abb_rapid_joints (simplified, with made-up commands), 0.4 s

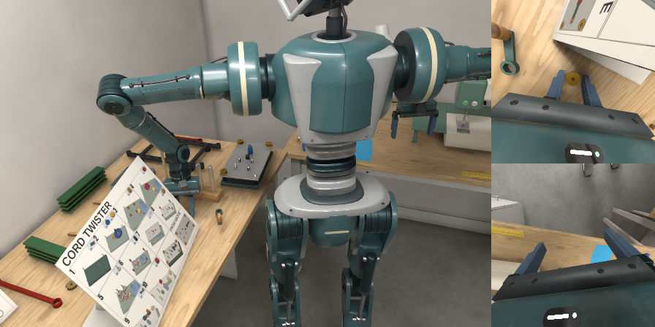R joints 67 88 -95 135 -111 71 -129, 273 -332 166, 0 0 -100, 0 100 0, 110. L joints 52 91 -117 114 63 -45 35, 125 439 16, -24 0 -97, -1 100 1, 33. Torso joints 506. Base. Camera -903 210 869, 84 2 -55, -3 -100 -7
T_ROB_R: MoveAbsJ [67.4,87.7,-95.1,134.7,-110.9,71.3,-129.5], v10, fine, tool0;
T_ROB_R: g_MoveTo 110.0;
T_ROB_L: MoveAbsJ [52.0,90.6,-117.2,114.0,63.2,-44.6,35.2], v10, fine, tool0;
T_ROB_L: g_MoveTo 32.8;
Set_torso [505.7];
Set_base [0.0,0.0,0.0];

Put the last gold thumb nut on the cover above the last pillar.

T_ROB_L: MoveAbsJ [52.0,90.5,-117.2,113.9,63.2,-44.6,35.2], v10, fine, tool0;
T_ROB_L: g_MoveTo 28.8;
Set_base [0.1,0.0,0.0];
